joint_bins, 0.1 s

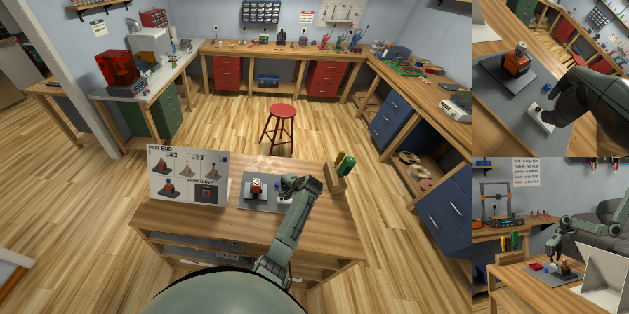R joints 43 22 86 23 -78 -37, 586 -350 73, 1 0 -100, 100 -8 1, 18, tips 20 31 149, 20 82 150, 8 53 90, -13 49 80. Torso joints 722. Base. Camera 110 -14 865, 69 -12 -71, -17 -98 0

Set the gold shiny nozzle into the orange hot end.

128 127 127 129 128 123 39 128 128 128 128 128 128 128 128 128 128 128 128 128 128 128 128
